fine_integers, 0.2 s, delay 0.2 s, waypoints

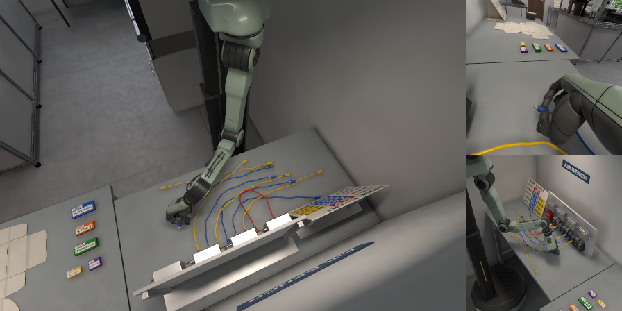R 433 -431 924, 41 -10 -91, -54 -83 -14, 0, tips 22 44 128, 27 68 130, 8 55 76, -13 52 67. Base. Camera 731 -271 1968, -46 16 -87, 36 93 -1
43275,-43054,92443,-29098,9062,-6672,0,2223,4397,12772,2731,6845,13013,843,5451,7554,-1350,5168,6709,0,0,0

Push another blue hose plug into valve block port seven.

49593,-43338,93443,-29105,4598,-6780,0,2583,6498,11568,2880,4763,11715,844,5461,7557,-1349,5231,6678,11,0,7
